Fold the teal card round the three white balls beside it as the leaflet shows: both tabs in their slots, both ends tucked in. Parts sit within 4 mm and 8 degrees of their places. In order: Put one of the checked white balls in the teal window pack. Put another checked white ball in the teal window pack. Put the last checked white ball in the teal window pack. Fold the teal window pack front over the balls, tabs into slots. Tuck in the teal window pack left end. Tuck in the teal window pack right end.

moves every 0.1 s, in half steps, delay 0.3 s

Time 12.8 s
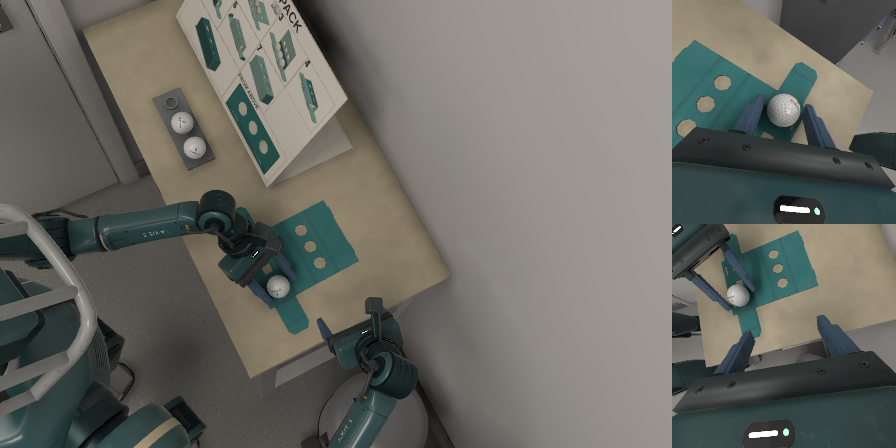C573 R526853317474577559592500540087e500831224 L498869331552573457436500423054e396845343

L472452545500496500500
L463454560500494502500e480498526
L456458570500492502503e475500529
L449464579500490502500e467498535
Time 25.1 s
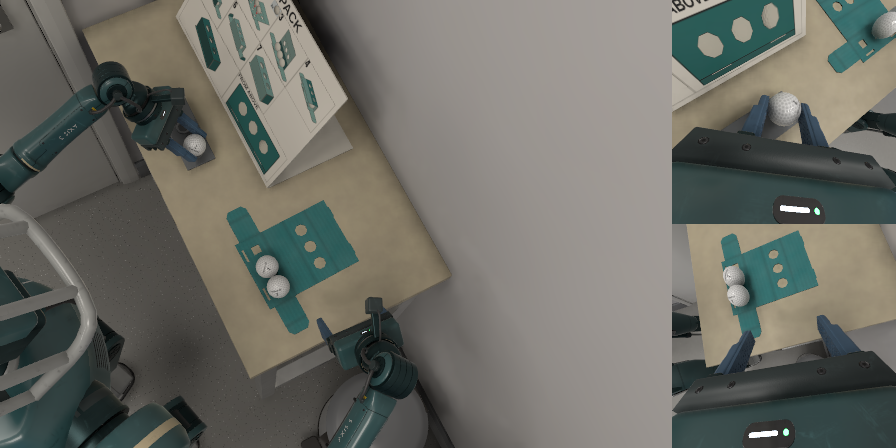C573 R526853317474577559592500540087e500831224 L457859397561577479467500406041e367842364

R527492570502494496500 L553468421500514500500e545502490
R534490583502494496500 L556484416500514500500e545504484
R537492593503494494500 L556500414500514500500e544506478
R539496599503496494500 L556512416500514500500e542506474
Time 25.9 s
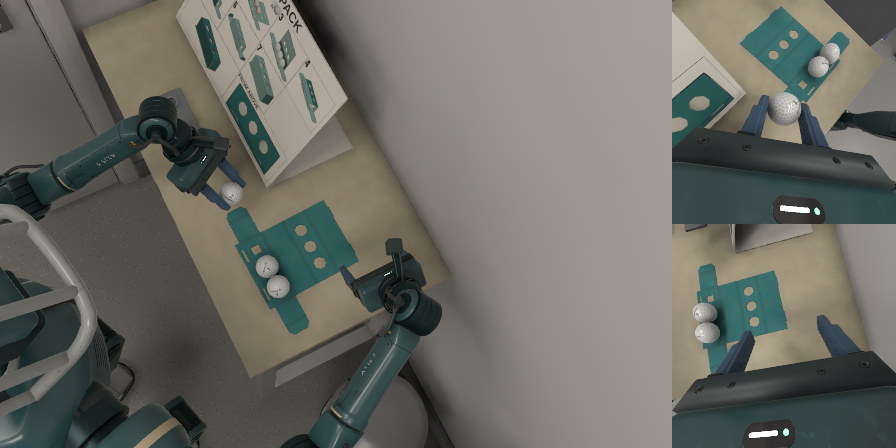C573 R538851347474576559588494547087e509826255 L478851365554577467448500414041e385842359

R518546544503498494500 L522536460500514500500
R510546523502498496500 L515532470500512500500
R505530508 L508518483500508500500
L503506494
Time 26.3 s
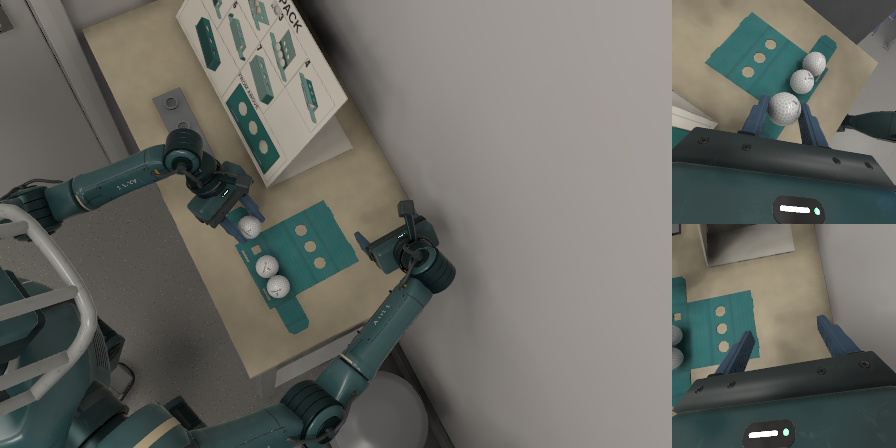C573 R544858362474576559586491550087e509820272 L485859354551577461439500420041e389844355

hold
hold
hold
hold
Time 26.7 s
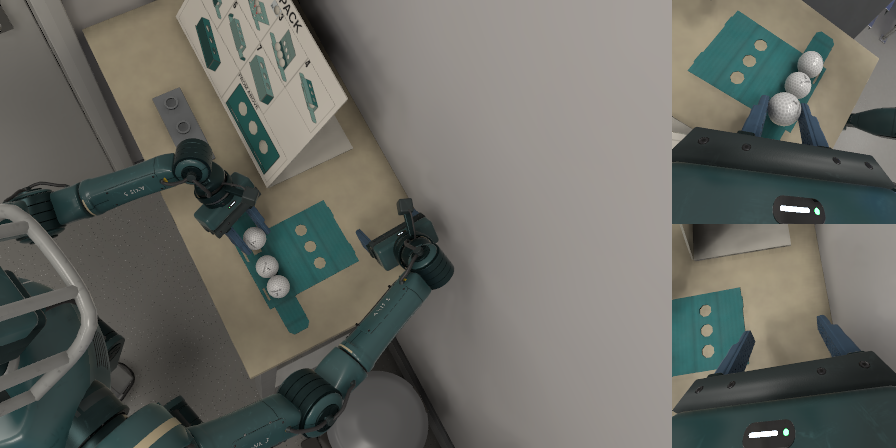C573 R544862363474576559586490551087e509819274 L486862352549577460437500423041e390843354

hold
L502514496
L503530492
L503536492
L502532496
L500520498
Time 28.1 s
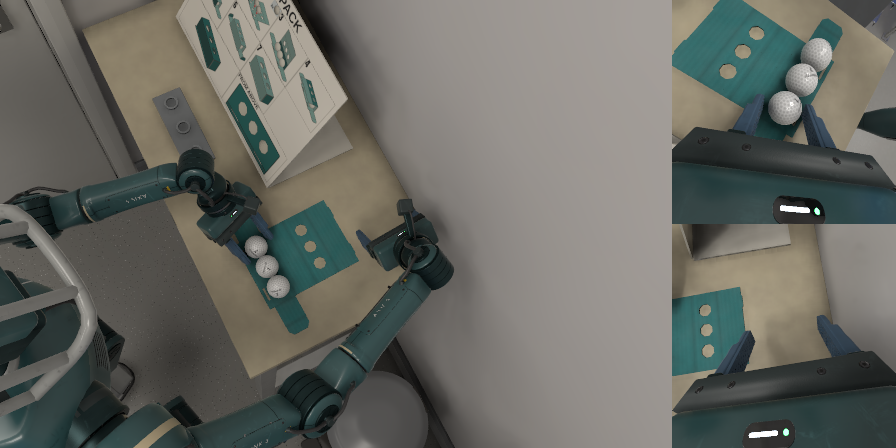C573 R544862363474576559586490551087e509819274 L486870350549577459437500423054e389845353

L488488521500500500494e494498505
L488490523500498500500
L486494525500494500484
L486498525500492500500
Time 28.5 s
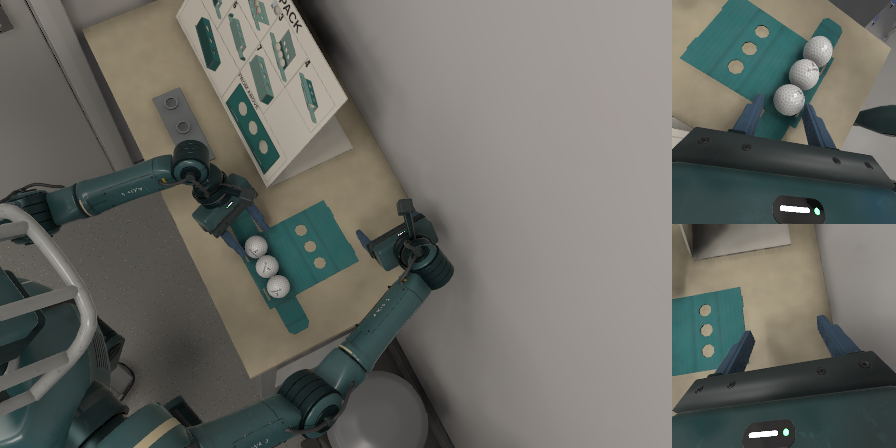C573 R544862363474576559586490551087e509819274 L484867354550577459437500423054e387844354

R500502500 L486506523500492500487
R500512496 L490514521500492500500
R497522492502502500500 L493522515500492500500
R497526490 L497522506
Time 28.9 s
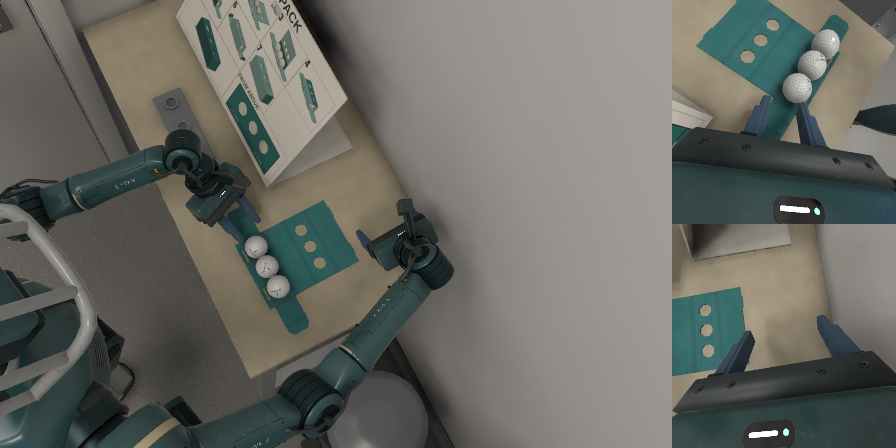C573 R544862363474576559586490551087e508819274 L481866360552577462441500419029e384844356

R497524492500502500500 L498520502
R497520494 L500518500
R498516498 L500518500
R498514500 L500522498
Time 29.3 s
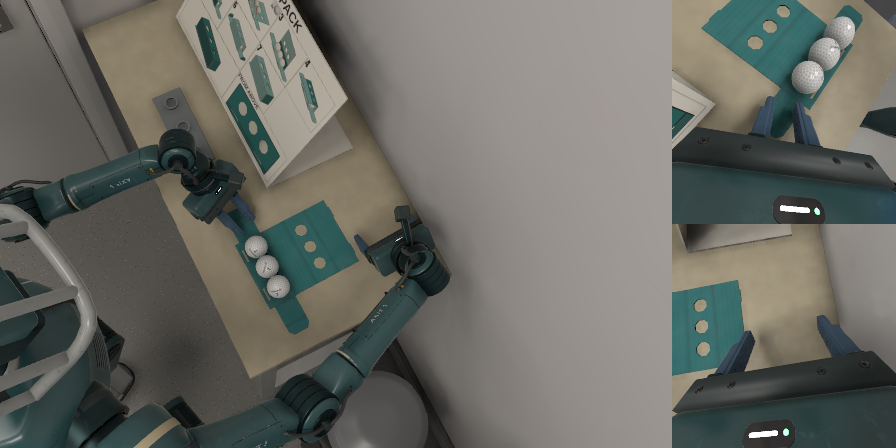C573 R544867361475576560586490550087e507822272 L480871362553577464444500417026e382845355

R500514502 L500528500
R502510502
R502510502
hold
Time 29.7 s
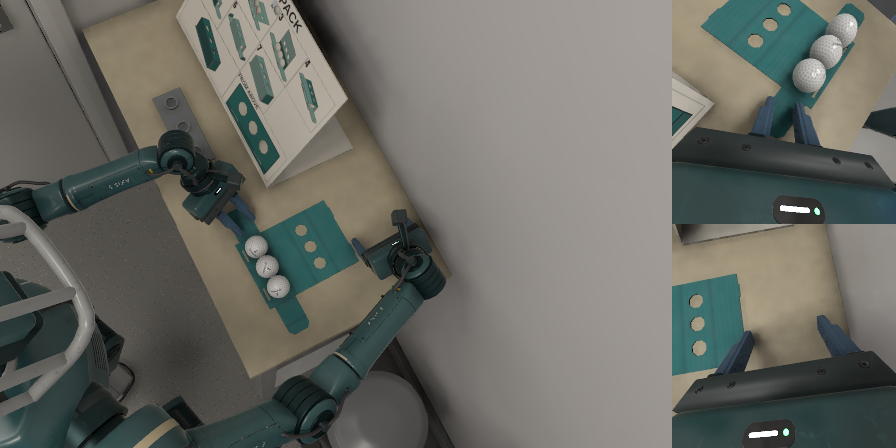C573 R543869361475576560586489549087e507822272 L480871362554576464444501417026e382845355

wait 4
R500508500
R496506498
R494504497
R494500497
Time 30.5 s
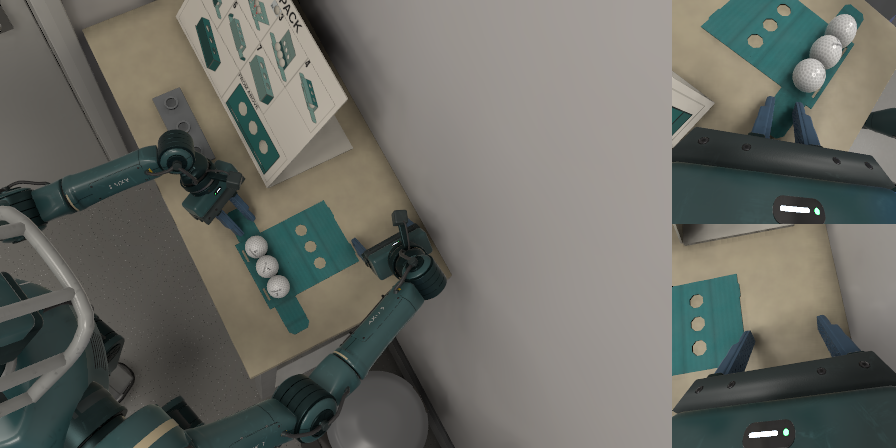C573 R543869361474576560586490549087e507822272 L480871362554575463443501418026e382845355

R496492498
R494482499
R492472499
R490464497e499506488
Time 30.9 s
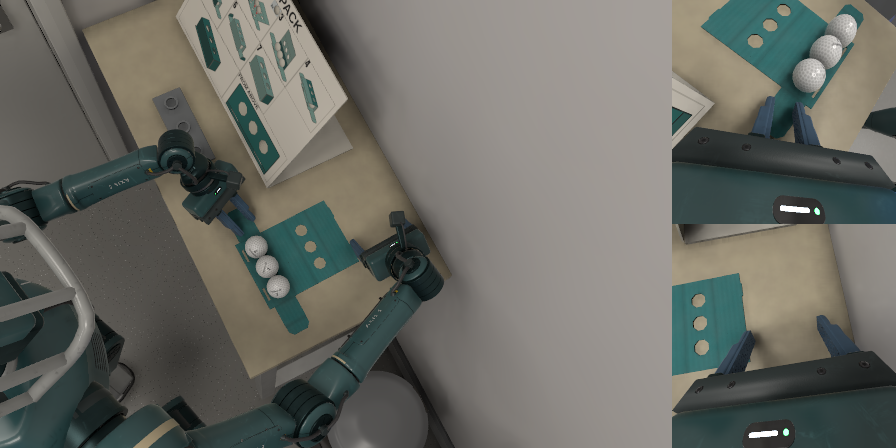C573 R542869360475576560586489549087e507823270 L480871362554576463443501418026e382845355

R484460496
R481458494
R479460492
R479468494
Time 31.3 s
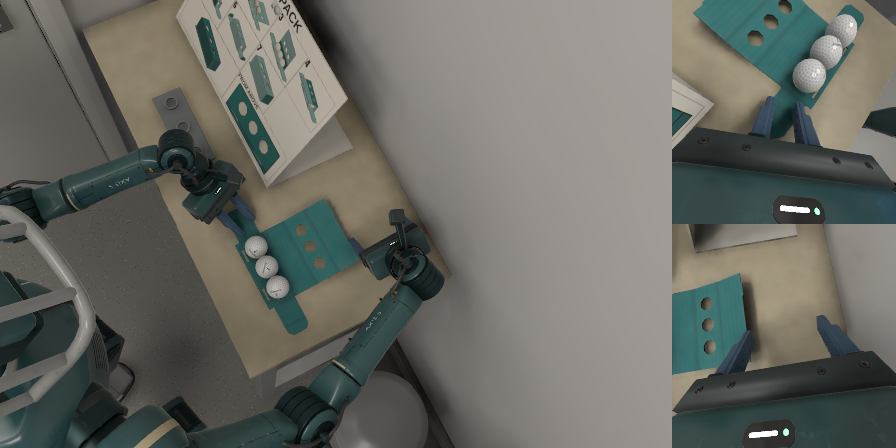C573 R541862359476576560586489549086e507824267 L480871362554576463443501418026e382845355

R494494501
R511518511
R517534514
R517538514
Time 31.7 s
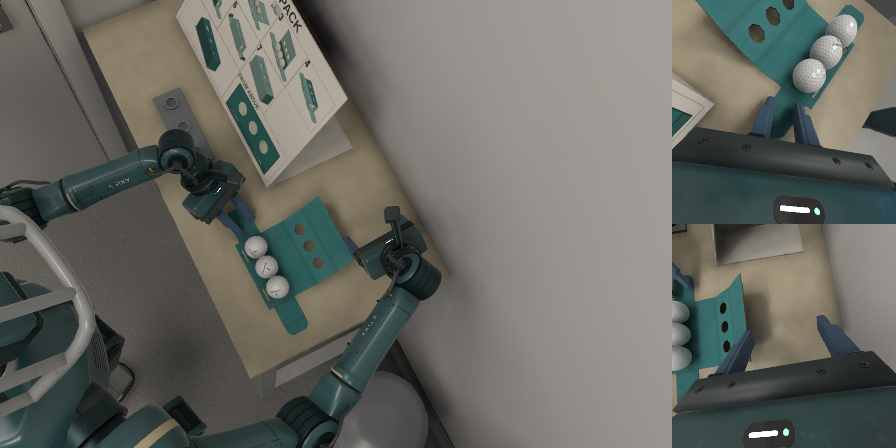C573 R538854357476576560586489549087e508825264 L480871362554576463443501418026e382845355

R517540512
R515540511
R513538509
R511532507
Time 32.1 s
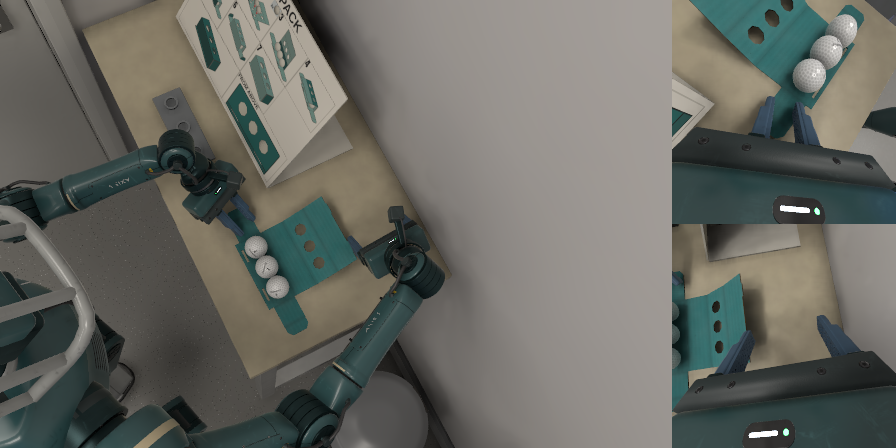C573 R541860359475576560586490550087e508823269 L480871362554576463443501418026e382845355

R506520503
hold
hold
hold
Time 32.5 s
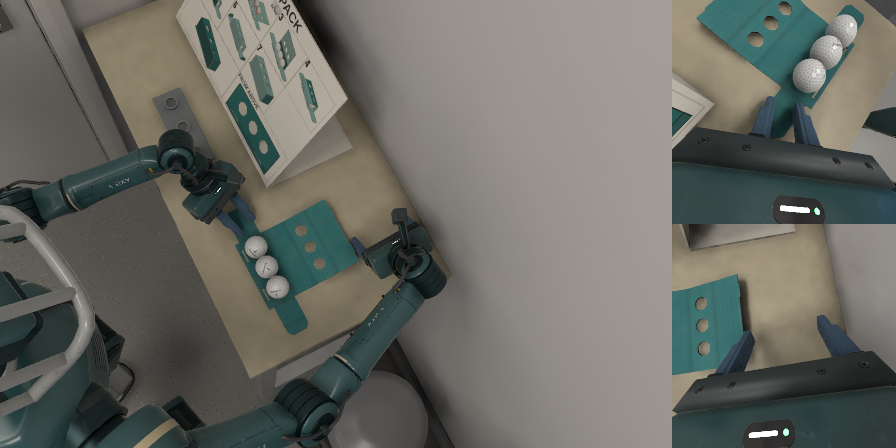C573 R543867361475576560586490550087e507822272 L480871362554575463443501418026e382845355

R502504502
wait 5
R504504504
hold
R502504504
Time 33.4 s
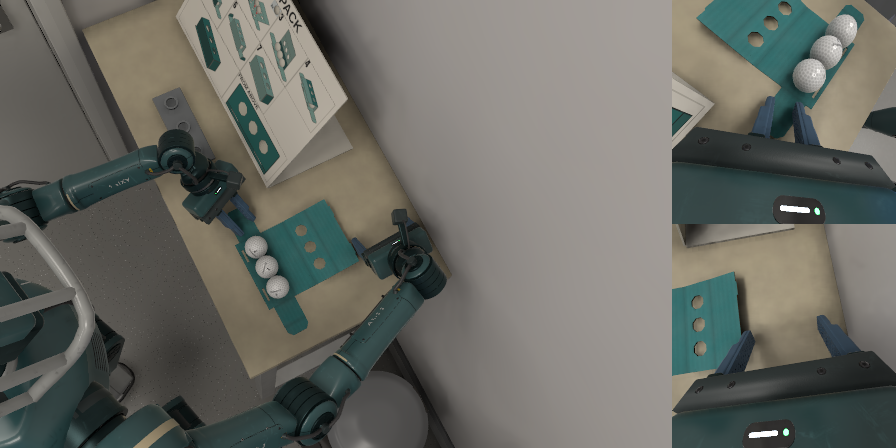C573 R543868361475576560586489549087e507822272 L480871362554575463443501418026e382845355

hold
hold
R498504496500502500500
R493504491
R493494493
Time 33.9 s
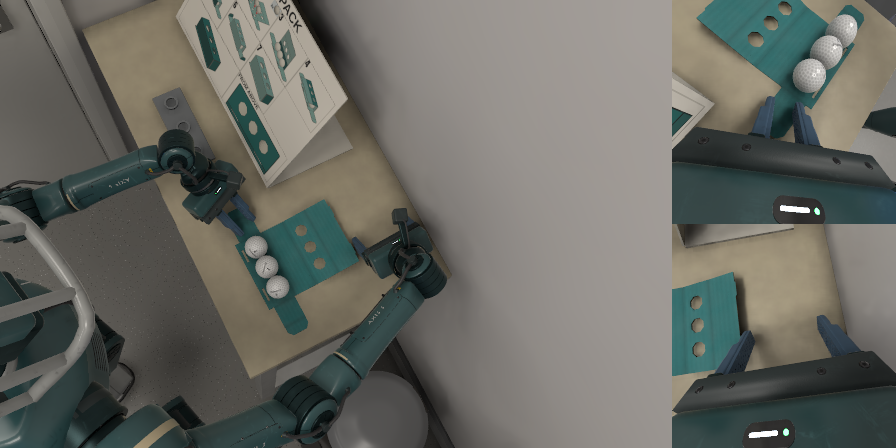C573 R543868361475576560586489549087e507822272 L480871362554575463443501418026e382845355

R494478499
R492470497
R487466495e499508486
R481462492
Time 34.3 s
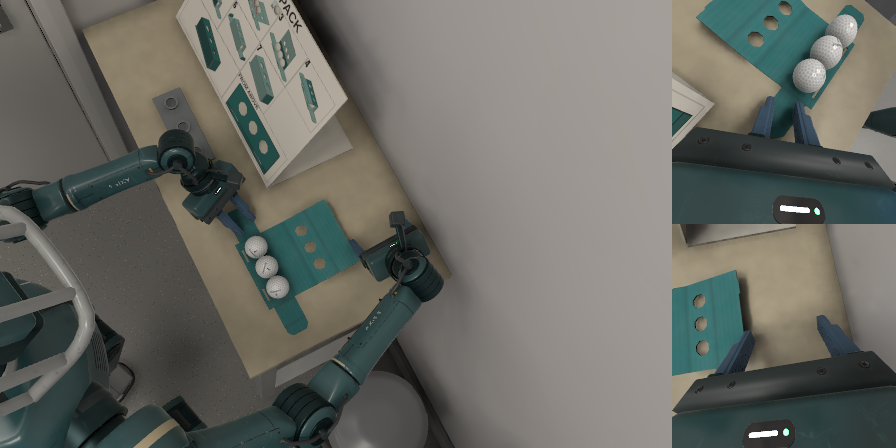C573 R542866360476576560587489548087e507824268 L480871362554576463443501418026e382845355

R475456488
R466454483
R458454480
R451458474
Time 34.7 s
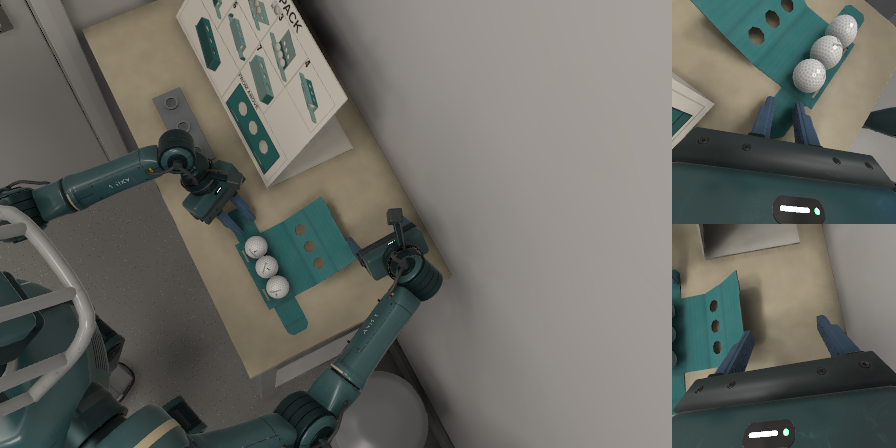C573 R539858358476576560587489548087e507826264 L480871362554576463443501418026e382845355

R447464473
R443470469e488518463
R441474467e484520463
R437480466
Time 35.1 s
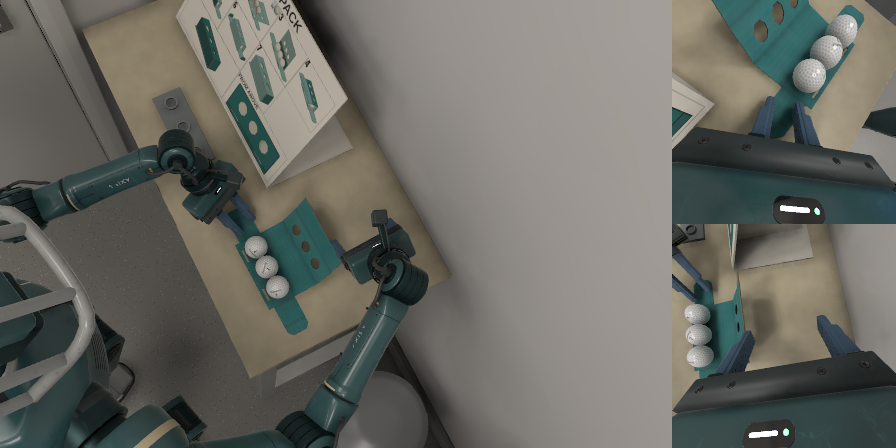C573 R531848353476576560587489548087e507828258 L480871362554575463443501418026e382845355

R439488468
R462494479
R487500495
hold
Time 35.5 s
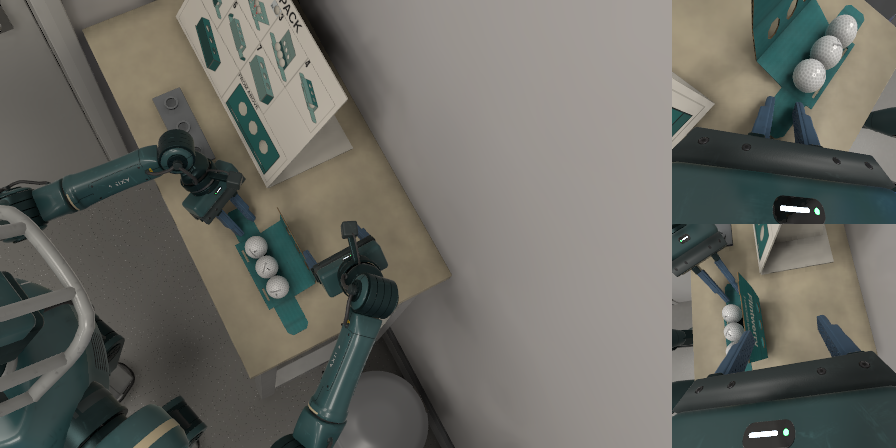C573 R515842345476576560587489548087e504832247 L480871362554575463443501418026e382845355

hold
hold
hold
hold
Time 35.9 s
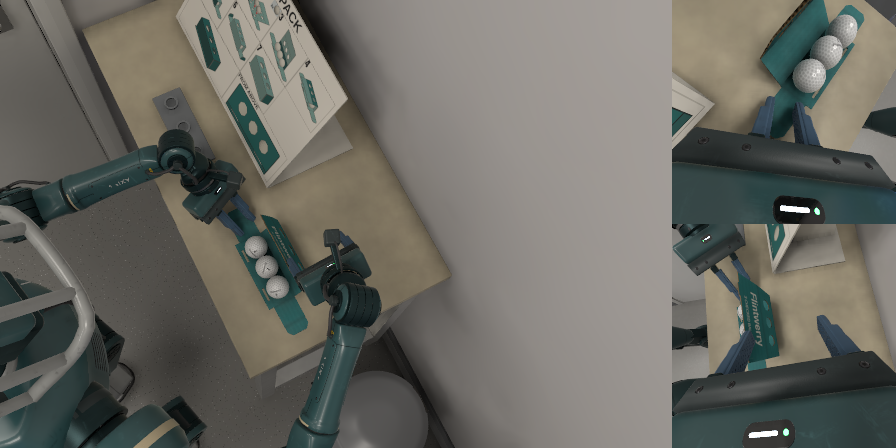C573 R512841343476576560587489548087e503833246 L480871362554576463443501418026e382845355

R475510486498500504500
R449518471495502507505
R440530465493502511500
R445540469493500513500e469522469
R451550474493498513500e465524471
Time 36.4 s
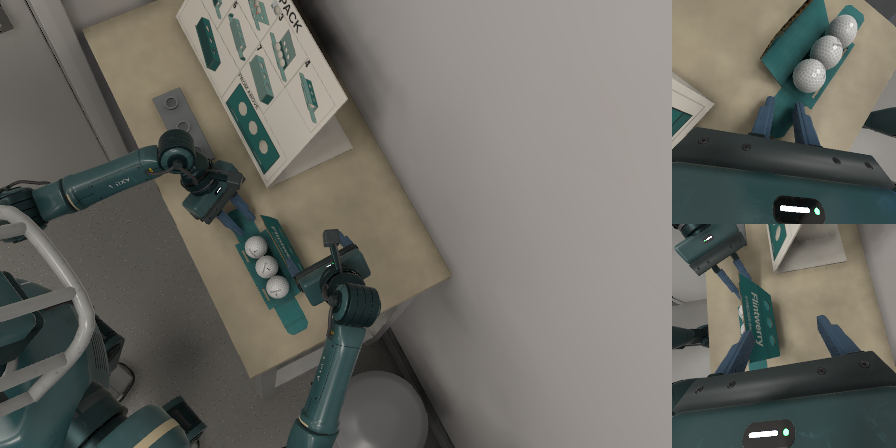C573 R508843341474576560587491549087e502834242 L480871362554575463443501418026e382845355

R460556480493498513500
R472556485493500511500
R483552492495500509500
R494538497
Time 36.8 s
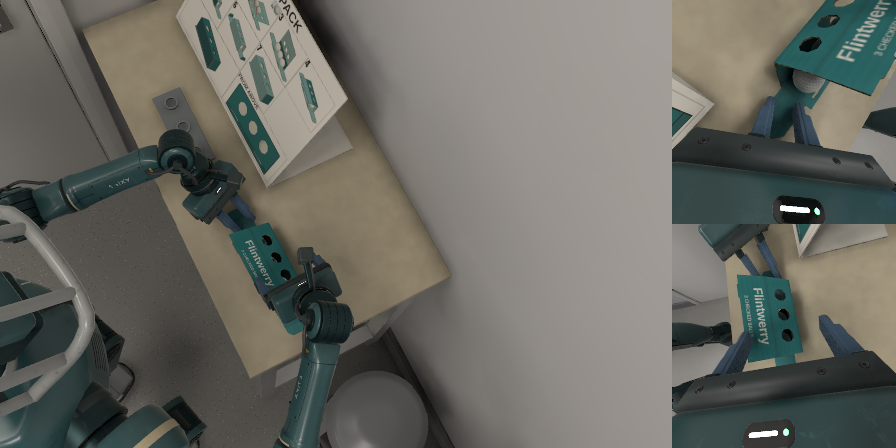C573 R497851334468576556587501548092e495839236 L480871362554575463443501418026e382845355

R500526500498500502500
R504514502
hold
hold
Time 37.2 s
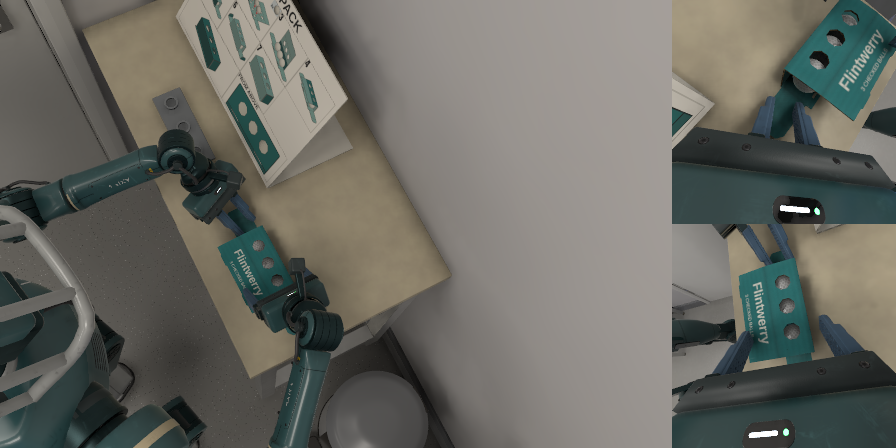C573 R493860332464576554587506548092e492840233 L480871362554575463443501418026e382845355

R502502502
hold
hold
hold
R502510502504500496500
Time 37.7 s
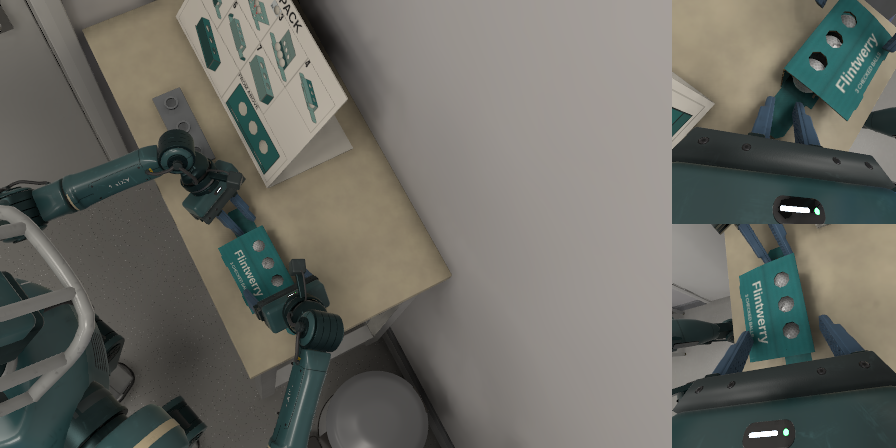C573 R493861332464576554587507548092e492840233 L480871362554575463443501418026e382845355

R502516500505500489496
R502518500505500489500
R502516500505500489490
R502514502507500487500
R502510504509500485495
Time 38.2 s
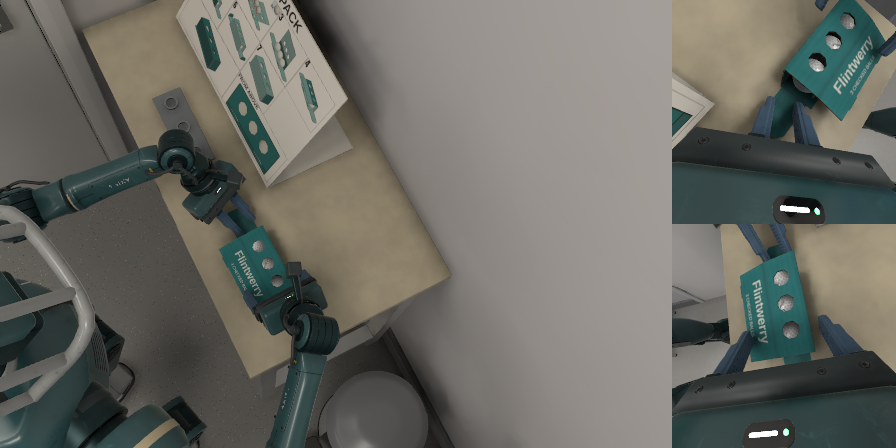C573 R493863332469576556588501548088e491840231 L480871362554575463443501418026e382845355

R504508504508500483500
R506506503507500485495
hold
R504504504500500500491
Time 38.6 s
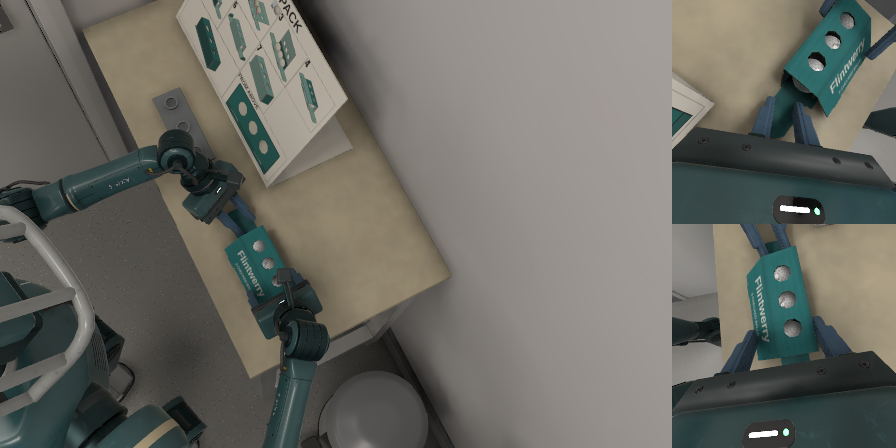C573 R493865332477576561587488548076e489841228 L480871362554575463443501418026e382845355

R504500504495500509500
R506498503491500515490
R504498504492500517500
R506498503491502515495e504502520
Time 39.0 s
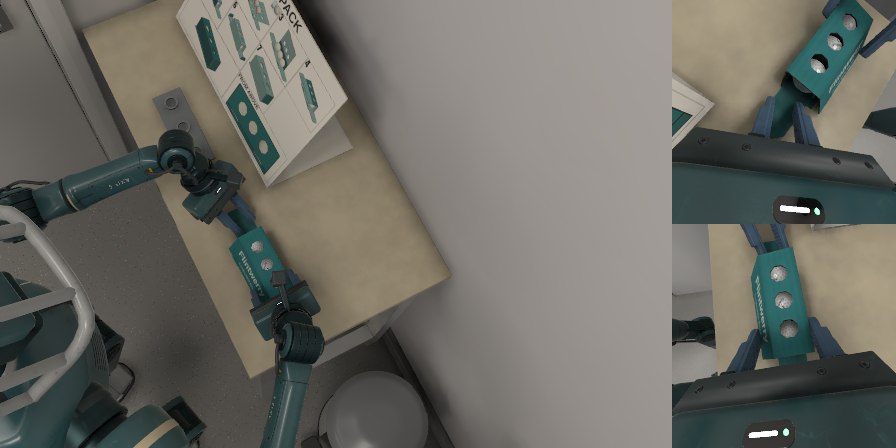C573 R494865332477576561587488548063e489841228 L480871362554575463443501418026e382845355

R504498504
R504502504498500504492
R504506504
R500508502
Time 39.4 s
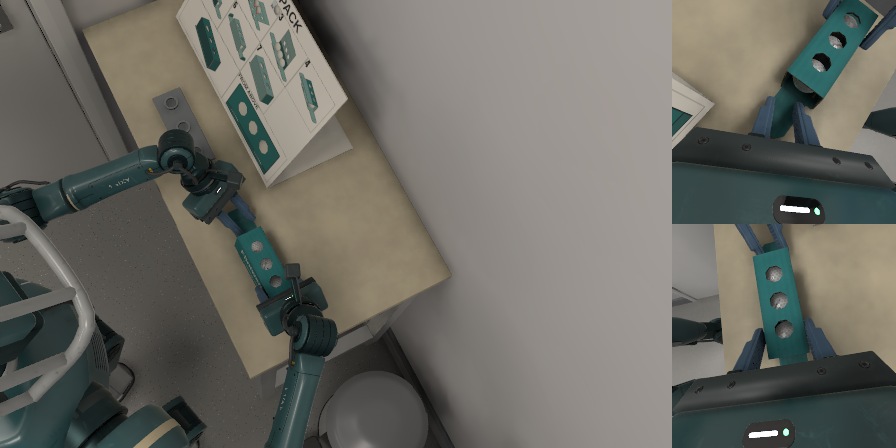C573 R495864333469577556588500548053e490841232 L480871362554575463443501418026e382845355

R500512502
R500516500
R500516502498500500508
R502516502
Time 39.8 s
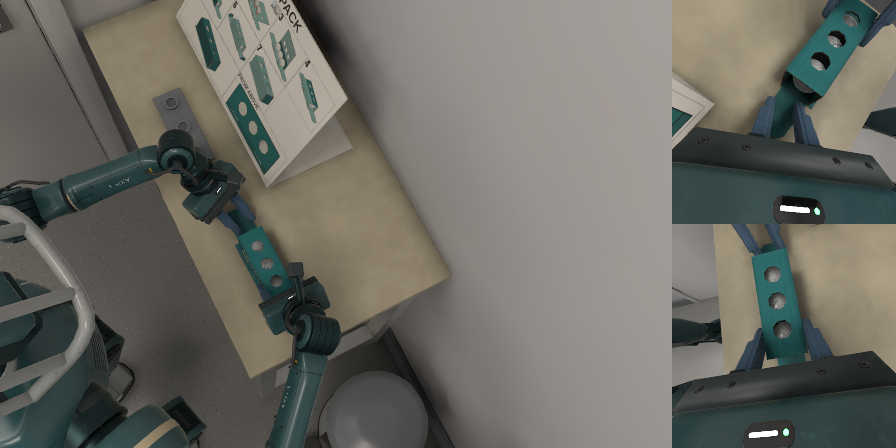C573 R495865333469576557588499548049e490841232 L480871362554575463443501418026e382845355

R504518504
R506516503
hold
hold
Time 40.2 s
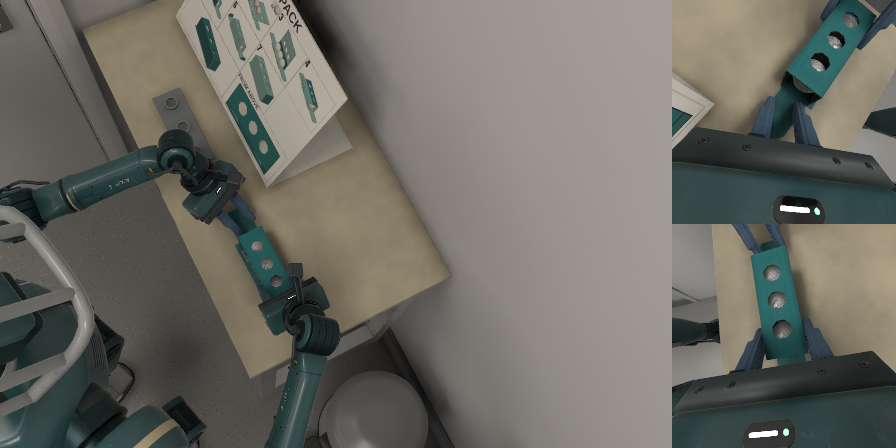C573 R495866333469576557588500548049e490841232 L480871362554575463443501418026e382845355

hold
R504508504500500500505 L498514498e503504492
R504508504500500500504 L498500500501496506500
L497496506503484514500
R504508502500502500490 L493492515506470522495
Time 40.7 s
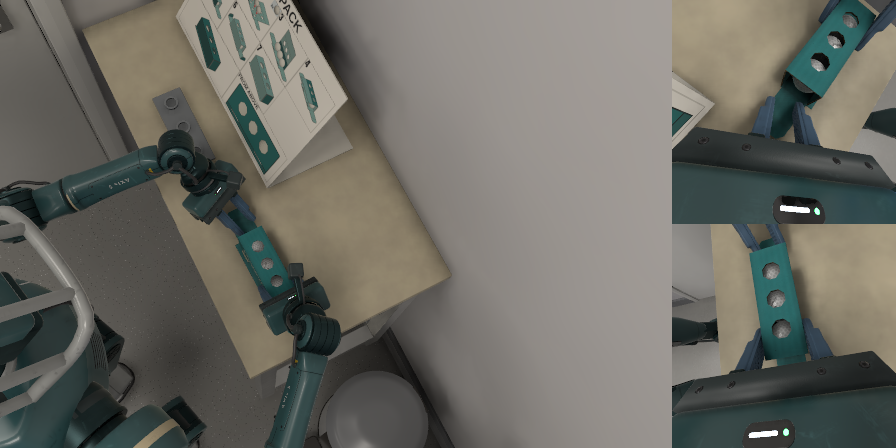C573 R495866333469576556587500549049e490841232 L480871362554576464443501418026e382845355

L492490519509458527500
L490492523509450533489
L488492525509448535500e521480528
L486492525511448535483e519468552
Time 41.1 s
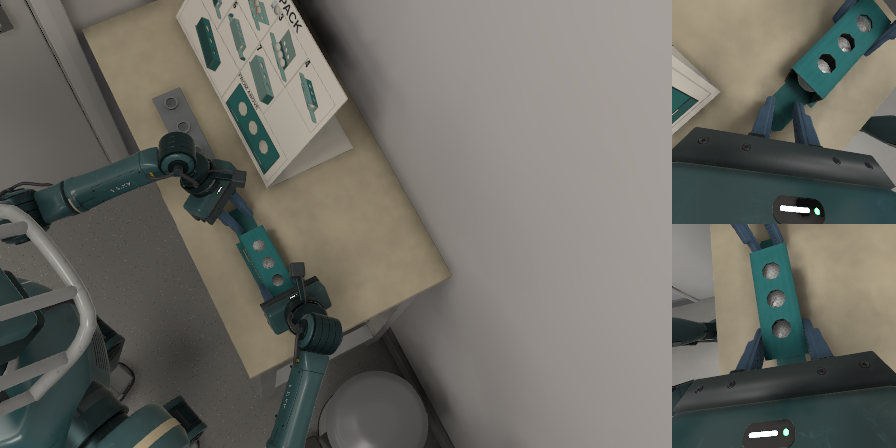C573 R496866334469576557587500549049e490841232 L478869364549584477461497408026e384845355

L483496528511446535500e524462558
L484498526509446535489e533458551
L486502525509448535500e540452544
L486506521509448535495e546450538
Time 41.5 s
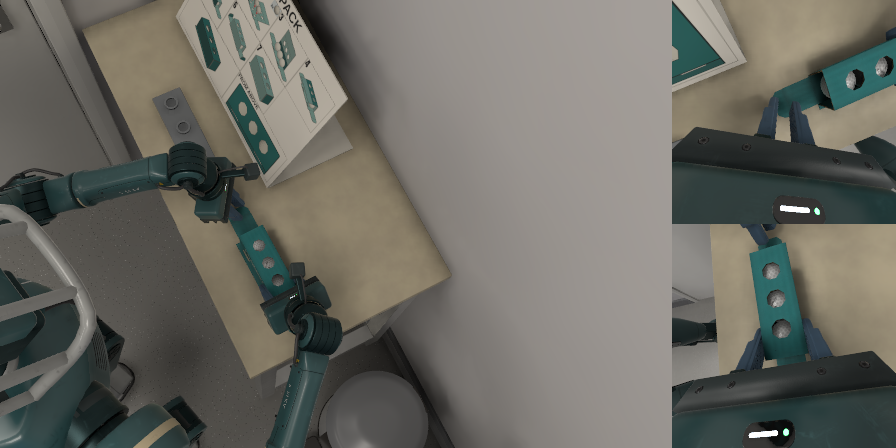C573 R496866334469576557588500548049e490841232 L475868370530595500501499400009e388839363

L488510517509446535500e551450529
L489510513509450531500e550452519
L495512507506470520500e531468511
L498514500e511486507
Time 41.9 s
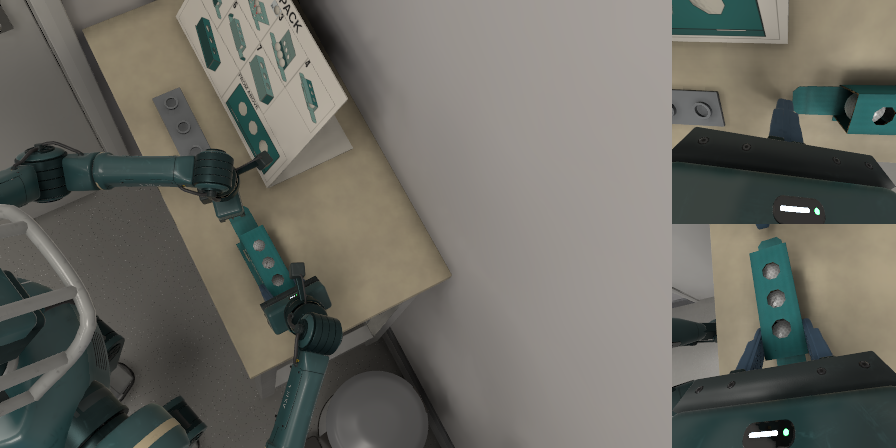C573 R496866334469576557588500548049e490841232 L472868374502599513538511408000e398829371

L502514498500498500500e501494506
L502514500e501494506
L502514498e501494506
L502512498e501496506
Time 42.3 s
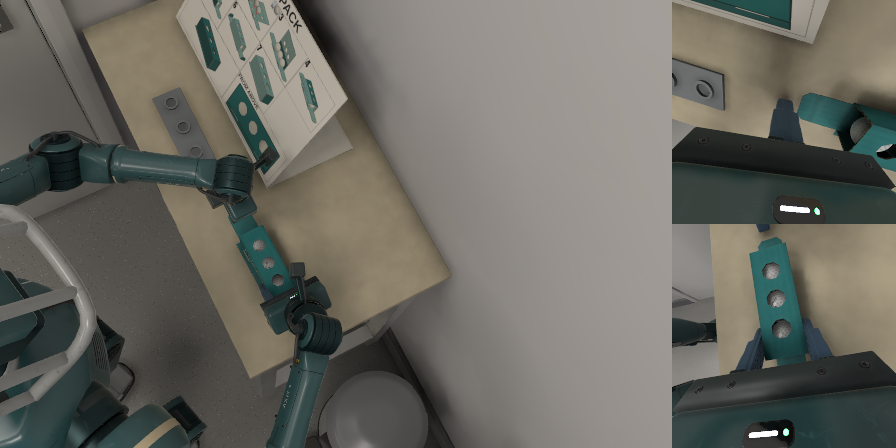C573 R496866334469576557588500548049e490841232 L472871375491598515549518415000e402824373

L502510498e500498502
hold
hold
hold
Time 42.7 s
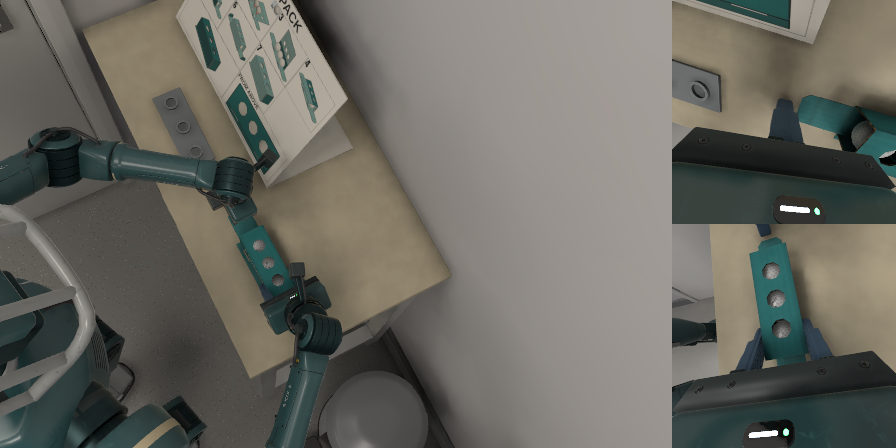C573 R496866334469576557588500548049e490841232 L472872375491598516550518415000e402823374

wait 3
L507508491
L513504485e512494499
L516502480498500500500e516488500
L514498483e514488501
L509492491e509488505
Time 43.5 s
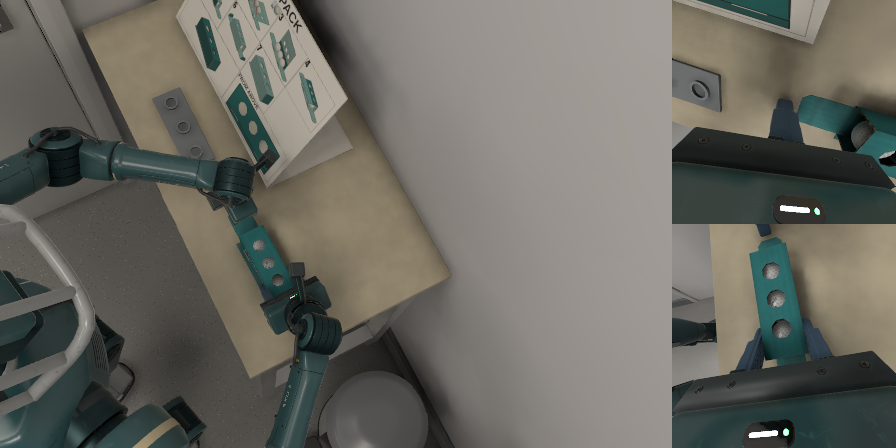C573 R496866334469576557588500548049e490841232 L472872374491598516550518415000e402823374

L507486493e503486510
L507484491491500495500e495488513
L509484485485500489500e489492513
L512486481479502486500
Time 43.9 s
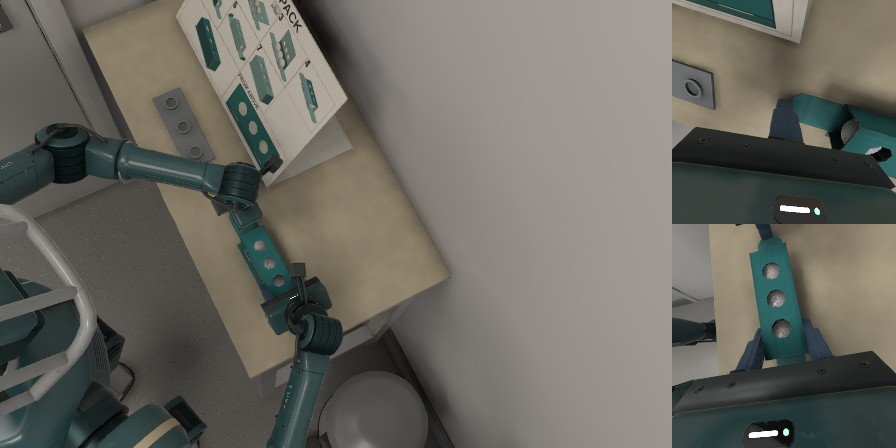C573 R496866333469576557588500548049e490841232 L474871372490598516550518415000e405820375

L514490479475502486500
L507494489477500486500
L495496509481500488500
L488504521483500490500
